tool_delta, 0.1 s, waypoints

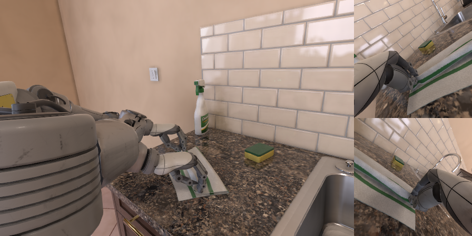R 28 351 503, 41 91 8, 89 -42 19, 0, tips 19 52 130, 18 65 136, 5 57 134, -11 56 131. L -11 351 739, 41 91 8, -89 42 -17, 0, tips 19 -53 130, 28 -62 136, 6 -59 135, -11 -53 131. Camera 1284, -2 28 96, 100 7 0

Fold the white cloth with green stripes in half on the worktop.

R501503500t502523487i504476490m501492496r500500500 L499496502500500500500t503474485i493524489m500511495r500500500
